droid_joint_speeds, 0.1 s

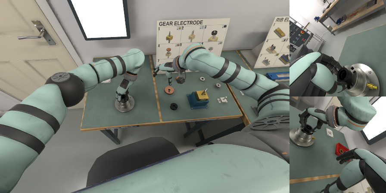R joints 25 62 -26 126 79 -79 40, 414 -225 973, 0 0 -100, 82 57 0, 76, tips 13 -5 105, 20 84 105, 5 84 106. L joints 82 -2 -85 43 151 -144 -110, 412 -21 901, -2 3 -100, 66 -75 -4, 26, tips 9 -20 104, 19 -61 105, 5 -57 105. Torso joints 313. Base. Head -17 56. Camera 87 -25 1426, 48 -16 -86, -30 -96 1

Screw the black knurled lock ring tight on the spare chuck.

[0.00, 0.00, 0.00, -0.01, 0.00, 0.01, -0.01, 0.05, 0.000, 0.000, 0.000, 0.000, 0.000, 0.000, 0.000, 0.000, 0.000, 0.00, -0.01, 0.00, -0.02, 0.00, 0.00, -0.01, 0.87, 0.000, 0.000, 0.000, 0.000, 0.000, 0.000, 0.000, 0.000, 0.000, 0.000, 0.000, 0.000, 0.00, 0.00, 0.00]
